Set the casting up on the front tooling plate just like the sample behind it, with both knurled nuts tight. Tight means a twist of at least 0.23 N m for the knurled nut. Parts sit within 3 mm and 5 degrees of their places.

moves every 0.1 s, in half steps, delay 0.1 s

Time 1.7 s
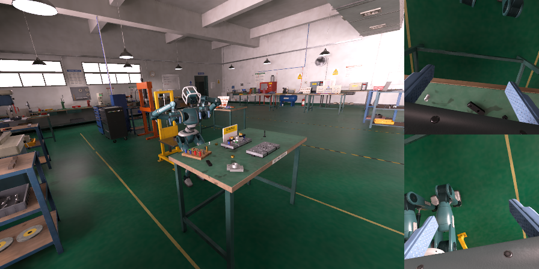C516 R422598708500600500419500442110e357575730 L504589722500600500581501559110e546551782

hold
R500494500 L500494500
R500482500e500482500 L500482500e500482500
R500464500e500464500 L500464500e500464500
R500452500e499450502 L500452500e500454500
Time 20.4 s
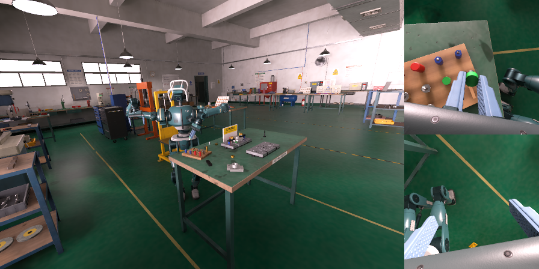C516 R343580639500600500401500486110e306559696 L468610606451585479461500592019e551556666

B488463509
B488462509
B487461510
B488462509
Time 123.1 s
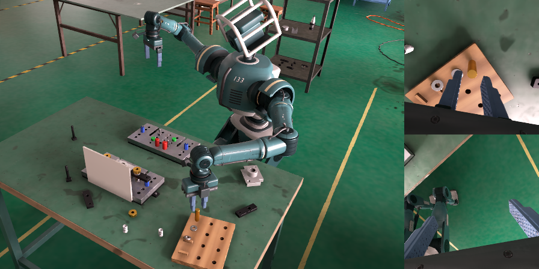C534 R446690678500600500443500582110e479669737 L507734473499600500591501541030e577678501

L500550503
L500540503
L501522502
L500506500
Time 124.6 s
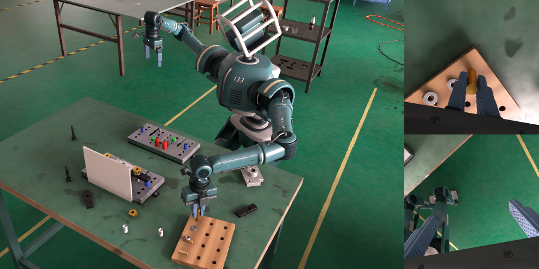C534 R446690678500600500443500582110e479669737 L507743474499600500592501540015e577682501

L521434529e533472499
L541432555e559468500
L556440573
L562454581
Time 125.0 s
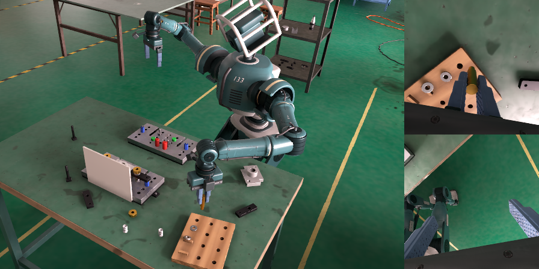C534 R446690678500600500443500582110e479669737 L513730482499600499592501540015e584677501

L551466566
L538476551
L521488527
L507496510
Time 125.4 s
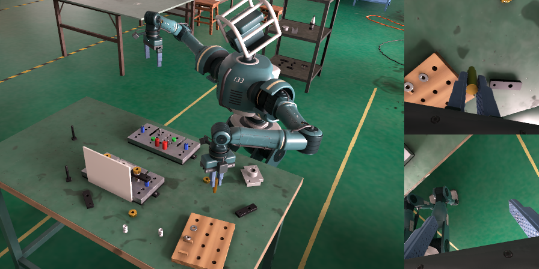C534 R446690678500600500443500582110e479669737 L523723494499600499592501540015e597676502

hold
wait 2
B501498499
B502495498
B504491496
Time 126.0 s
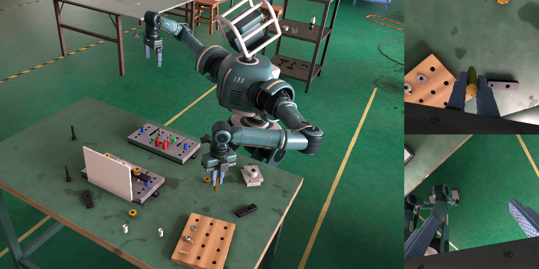C534 R446690679500600500443500582110e479669737 L523723495499600500592501540015e597676502

B505487494
B507482492
B509479491
B510476489
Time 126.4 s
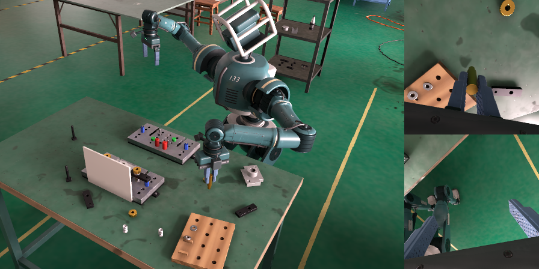C534 R443690683500600500444500583110e476669742 L516723498499600500592501538015e590676505

B511473488
B512470486
B513467486
B514465484
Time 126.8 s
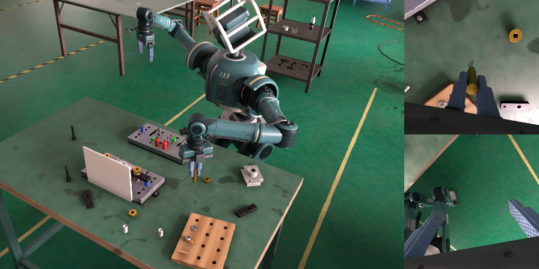C534 R434690694500600500447500585110e470669751 L501723507499600500594501535015e576676510

B514463484
B515462483
B515461483
B516461482
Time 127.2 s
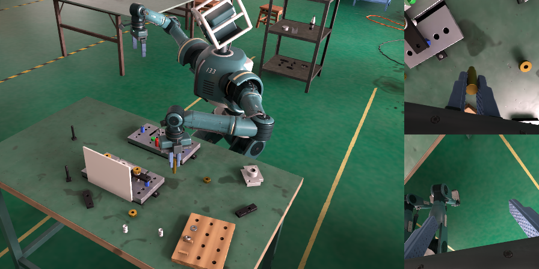C534 R423690709500600500451500587110e462669765 L482723519499600500595501531015e556676519

B516460482
B516460482
B515461482
B515461482
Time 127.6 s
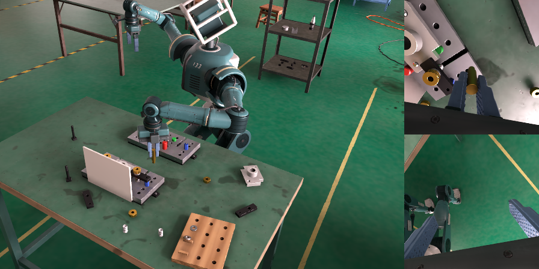C534 R412690727500600500456500590110e454669780 L460723533499600500597501525015e535676529

B515462483
B515464485
B514467485
B512470486
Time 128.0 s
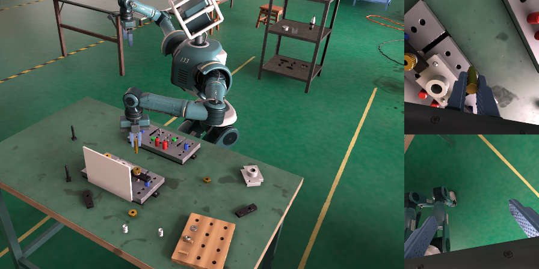C534 R403690744500600500460500592110e447669794 L441723548499600500598501521015e516676540

B511472487
B510475489
B509478491
B507482492
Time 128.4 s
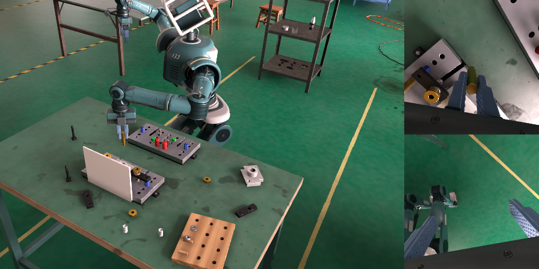C534 R396690757500600500464500593110e442669806 L427723560499600500599501517015e501676549

B506485493
B504489495
B503493497
hold
